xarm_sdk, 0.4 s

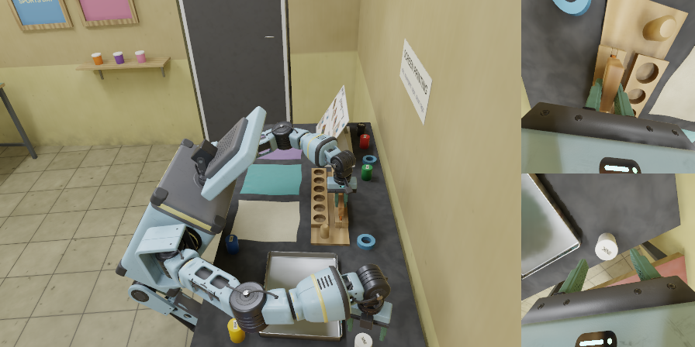R 654 -383 117, 1 0 -100, 97 -26 1, 76. L 612 191 96, 0 0 -100, -100 0 0, 21. Base. Camera 518 -1008 1112, -15 80 -58, 99 12 -9
right.set_servo_cartesian([654.1, -382.5, 117.5, 179.6, 0.0, 74.9])
right.set_gripper_position(586)
left.set_servo_cartesian([612.2, 191.2, 96.4, 179.9, -0.2, -89.9])
left.set_gripper_position(165)
base.move(0.0, 0.0, 0.0)

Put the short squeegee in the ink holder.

right.set_servo_cartesian([654.0, -382.5, 117.5, 179.6, 0.0, 74.9])
left.set_servo_cartesian([612.8, 191.5, 89.4, 180.0, -0.2, -89.8])
left.set_gripper_position(4)
